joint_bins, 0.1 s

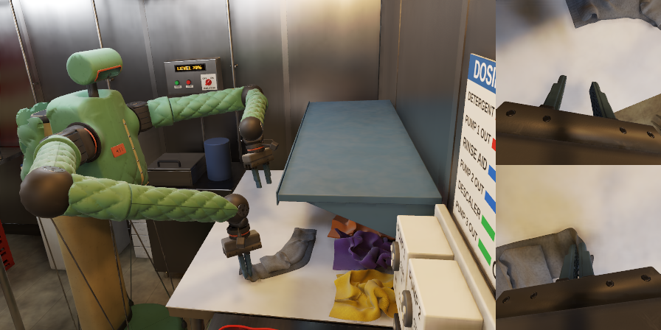R joints 103 55 -122 110 -102 68 -68, 753 -350 915, 15 -11 -98, -81 -58 -6, 4. L joints 94 34 -94 113 82 -78 48, 726 1 1064, 20 -13 -97, -53 -85 0, 40. Torso joints 709. Base. Camera 1104 -1336 1646, -29 89 -34, 96 28 -8

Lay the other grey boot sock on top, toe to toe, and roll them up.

129 127 128 128 128 129 128 13 128 128 128 128 128 128 128 94 128 128 128 128
